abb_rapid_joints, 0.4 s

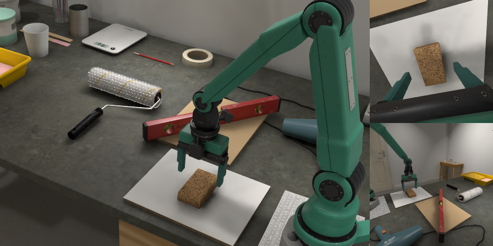R joints -39 12 132 36 85, 248 204 70, 0 0 -100, -72 -70 0, 96. Camera -661 573 891, 78 -27 -57, -29 -95 5
MoveAbsJ [-39.5,11.5,132.3,36.0,85.4], vmax, fine, tool0;
g_MoveTo 96.0;

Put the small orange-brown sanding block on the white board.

MoveAbsJ [-39.5,3.7,128.9,47.3,85.4], vmax, fine, tool0;
